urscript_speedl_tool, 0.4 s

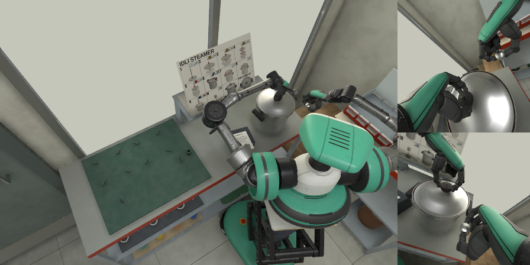R 558 1046 821, -24 97 -10, -41 0 91, 8, tips 17 30 107, 18 63 108, 6 45 63, -10 43 56, -22 42 51. L 414 1022 875, 0 100 0, -65 0 -76, 34, tips 14 -22 124, 24 -70 125, 6 -71 125, -10 -42 56, -22 -41 51. Base. Camera 1252, 0 84 54, 100 0 0

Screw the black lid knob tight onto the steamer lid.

speedl(in_tool([0.000, 0.000, 0.000, 0.00, 0.00, 0.00]), a=5) # right
rq_move(255) # right
set_thumb([0.000, 0.000, 0.000]) # right
set_index([0.000, 0.000, 0.000]) # right
set_middle([0.000, 0.000, 0.000]) # right
set_ring([0.000, 0.000, 0.000]) # right
set_little([0.000, 0.000, 0.000]) # right
speedl(in_tool([-0.002, -0.005, 0.001, 0.00, -0.01, 1.83]), a=5) # left
rq_move(205) # left
set_thumb([0.000, -0.011, -0.005]) # left
set_index([-0.002, 0.006, 0.000]) # left
set_middle([0.000, 0.006, -0.003]) # left
set_ring([0.000, 0.000, 0.000]) # left
set_little([0.000, 0.000, 0.000]) # left
set_base([0.000, 0.000, 0.000])
